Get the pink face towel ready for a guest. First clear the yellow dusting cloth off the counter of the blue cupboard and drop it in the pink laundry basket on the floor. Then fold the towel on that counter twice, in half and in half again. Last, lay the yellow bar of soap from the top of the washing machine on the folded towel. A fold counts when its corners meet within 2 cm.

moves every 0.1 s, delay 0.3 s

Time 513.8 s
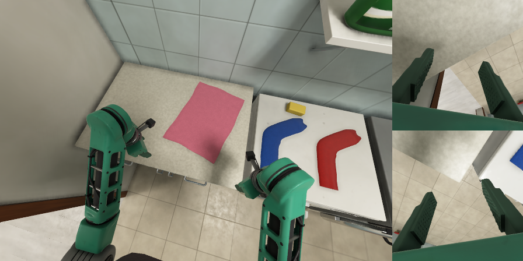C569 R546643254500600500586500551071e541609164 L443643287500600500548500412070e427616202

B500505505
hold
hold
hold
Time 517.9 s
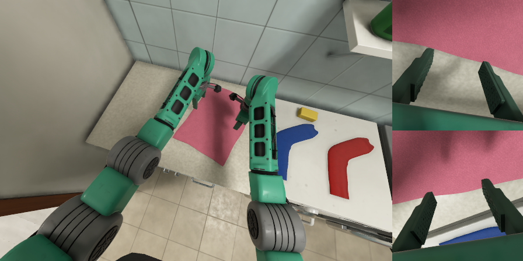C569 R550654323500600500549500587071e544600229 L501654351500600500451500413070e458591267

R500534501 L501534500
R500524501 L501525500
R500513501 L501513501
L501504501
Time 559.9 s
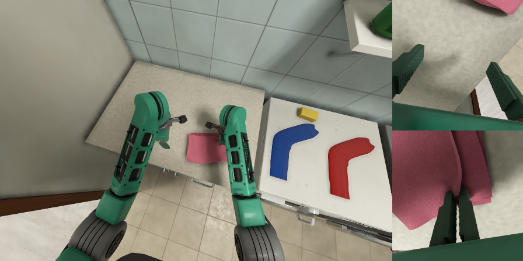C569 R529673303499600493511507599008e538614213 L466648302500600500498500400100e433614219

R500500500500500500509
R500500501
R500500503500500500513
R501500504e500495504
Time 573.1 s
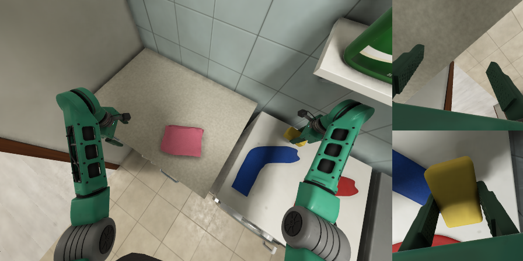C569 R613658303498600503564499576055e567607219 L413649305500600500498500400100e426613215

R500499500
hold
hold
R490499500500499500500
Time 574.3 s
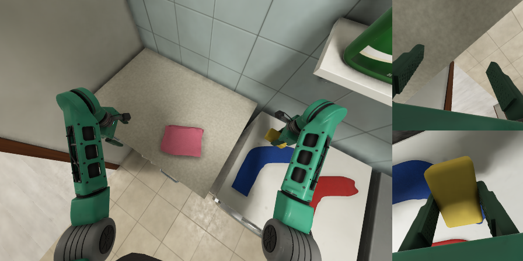C569 R585655302498600502556499583055e554612213 L413649305500600500498500400100e426613215

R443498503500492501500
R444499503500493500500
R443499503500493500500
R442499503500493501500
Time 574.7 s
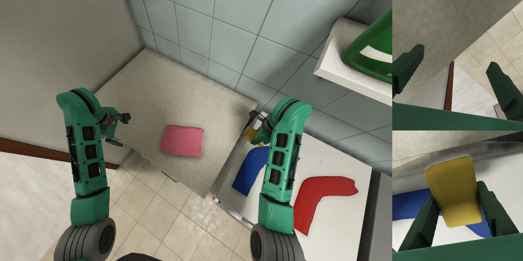C569 R561655303498600501547500588055e547613211 L413649305500600500498500400100e426613215

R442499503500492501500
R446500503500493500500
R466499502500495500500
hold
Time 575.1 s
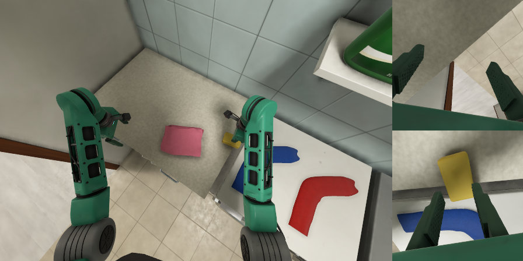C569 R537654304498600501538500593040e540614212 L413649305500600500498500400100e426613215

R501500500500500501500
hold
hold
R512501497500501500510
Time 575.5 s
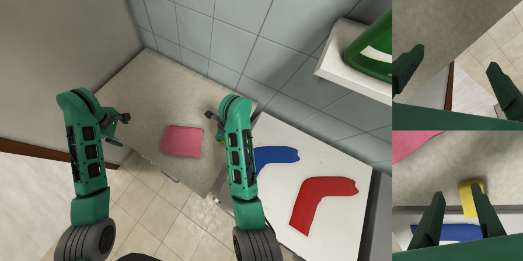C569 R525654305498600501532500595040e537614213 L413649305500600500498500400100e426613215

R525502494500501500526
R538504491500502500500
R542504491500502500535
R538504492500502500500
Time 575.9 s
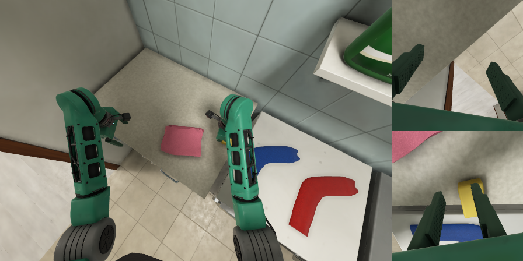C569 R529654304497600501533500594040e539614212 L413649305500600500498500400100e426613215

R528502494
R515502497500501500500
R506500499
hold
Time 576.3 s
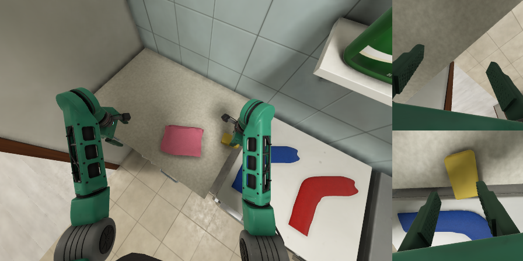C569 R544656301497600501536500593064e543616208 L413649305500600500498500400100e426613215

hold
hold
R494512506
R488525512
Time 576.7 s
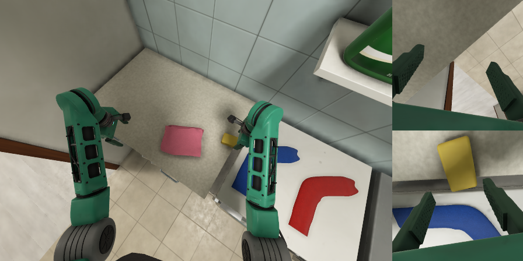C569 R547656300497600501536500593075e543616208 L413649305500600500498500400100e426613215

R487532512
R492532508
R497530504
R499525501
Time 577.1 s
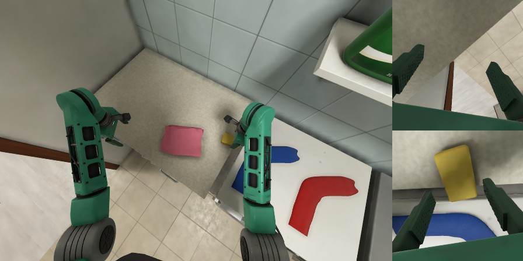C569 R543664304497600501536500593075e542618210 L413649305500600500498500400100e426613215

R499514500
R500506500
hold
R500500500500500500465
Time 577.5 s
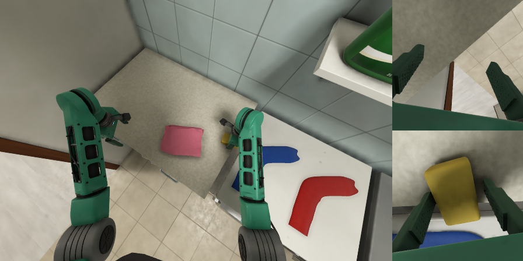C569 R542674305497600501536500593075e542620210 L413649305500600500498500400100e426613215

R500499500
hold
hold
hold
hold
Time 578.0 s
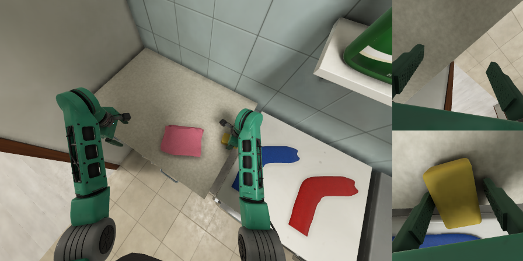C569 R542674305497600501536500593073e542620210 L413649305500600500498500400100e426613215

hold
hold
hold
hold
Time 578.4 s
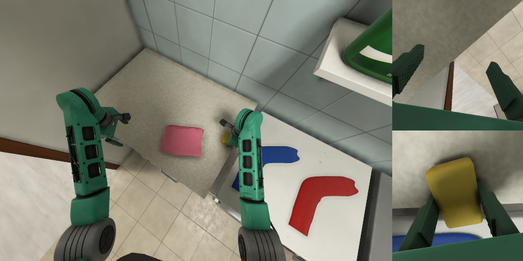C569 R542674305497600501536500593055e542620210 L413649305500600500498500400100e426613215

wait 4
R500487500
R499472499
R494459497
R489457493
R485464490
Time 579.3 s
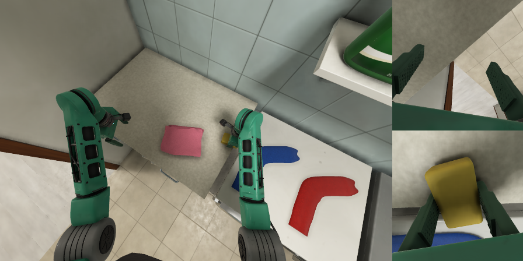C569 R542671305497600501536500593055e542619210 L413649305500600500498500400100e426613215

R485473490
R491486494
hold
R500499500
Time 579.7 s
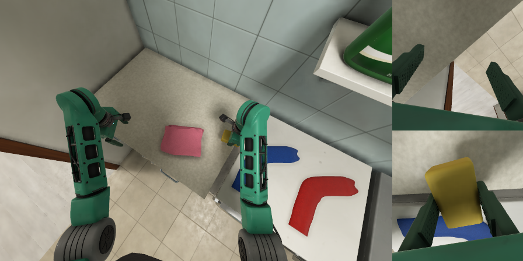C569 R538655302497600502536500593055e541616209 L413649305500600500498500400100e426613215

hold
hold
R487500502500498500500
R472499504500496500500
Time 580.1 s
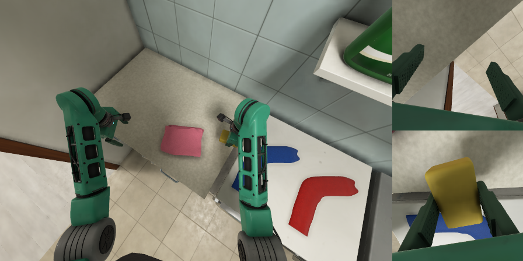C569 R536653300497600501536500593055e540616209 L413649305500600500498500400100e426613215

R457499505500494500500
R448499506500494500500
R445500507500493500500
R443499507501493500500
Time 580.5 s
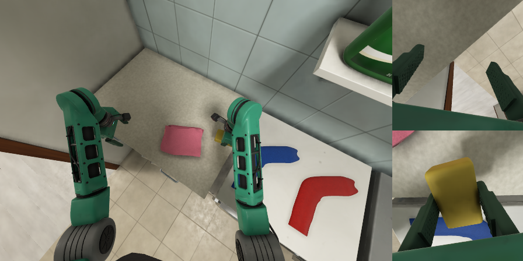C569 R526653302497600501531500595055e538615210 L413649305500600500498500400100e426613215

R444499507501493500500e481492512
R444499506500493501500e479490513
R447501507500493501500e479489514
R450505506500494501500
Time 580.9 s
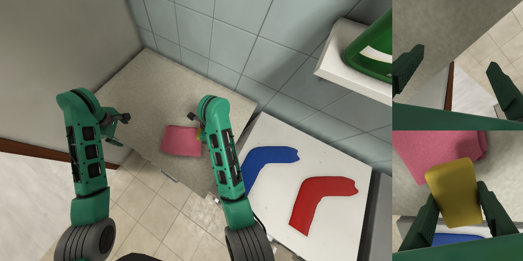C569 R503653304498600501522500598055e530613216 L413650305500600500498500400100e426613215

R463513504501495500500
R477521503501497500500
R490526501
R497524501
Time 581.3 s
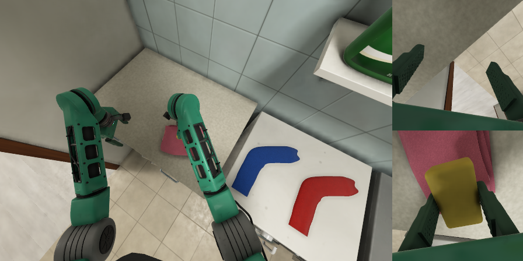C569 R483656306497600500513500599055e521609221 L413649305500600500498500400100e426613215

R500522501
R501521501
R501513500
hold
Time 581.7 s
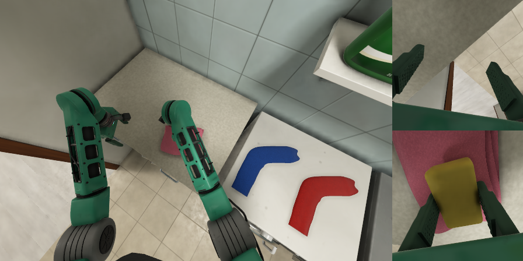C569 R480666307497600500512500599055e520611221 L413649305500600500498500400100e426613215

hold
hold
R500501500500500500523
hold
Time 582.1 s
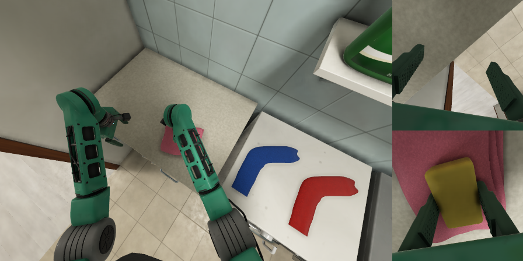C569 R480669307497600501512500599055e521612220 L413649305500600500498500400100e426613215

hold
hold
hold
hold
hold
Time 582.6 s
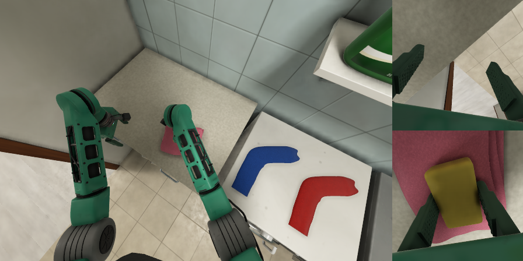C569 R480669307497600501512500599062e521612220 L413649305500600500498500400100e426613215

hold
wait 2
R500498500
R501487500
R502473499
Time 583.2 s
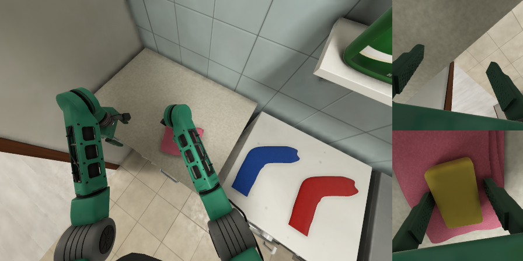C569 R480669307497600501512500599078e521612220 L413649305500600500498500400100e426613215

R505462495
R510461488
R517467478
R524476469
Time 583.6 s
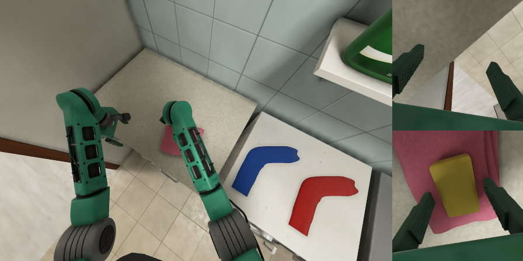C569 R481660306497600501512499599078e521611220 L413649305500600500498500400100e426613215

R528483463
R529485462
R529486463
R528487464
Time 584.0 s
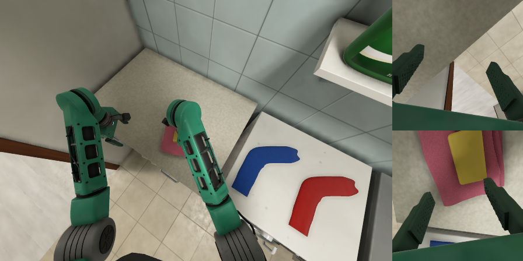C569 R490648295497600502512499599078e527613210 L413649305500600500498500400100e426613215

R523490470
R517493478
R509496489
hold
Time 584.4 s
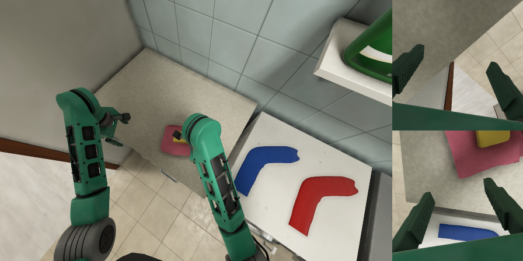C569 R501643280497600502512499599078e533614197 L413649305500600500498500400100e426613216

hold
R500501499
hold
hold
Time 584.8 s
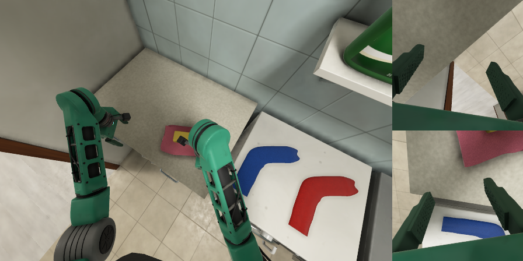C569 R503642278497600501512499599078e535613194 L413649305500600500498500400100e426613215

hold
hold
hold
hold
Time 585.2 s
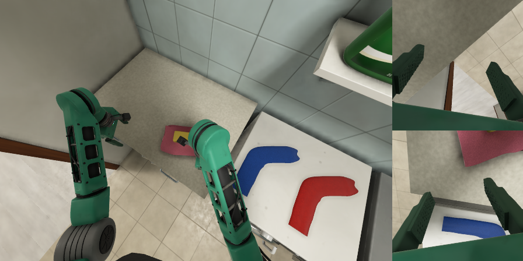C569 R503642277497600501512500599078e535613194 L413649305500600500498500400100e426613215

hold
hold
hold
hold
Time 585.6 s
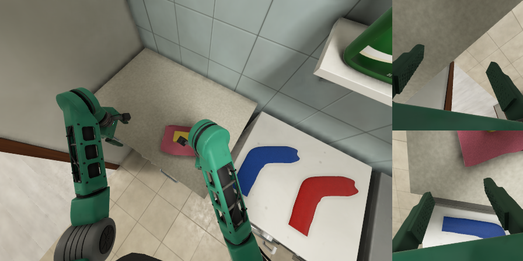C569 R503642277497600501512500599078e535613194 L413649305500600500498500400100e426613215

hold
hold
hold
hold
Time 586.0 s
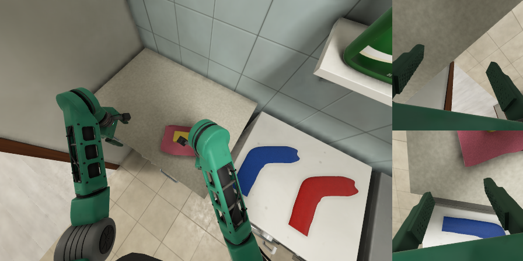C569 R503642277497600501512500599078e535613194 L413649305500600500498500400100e426613215

done
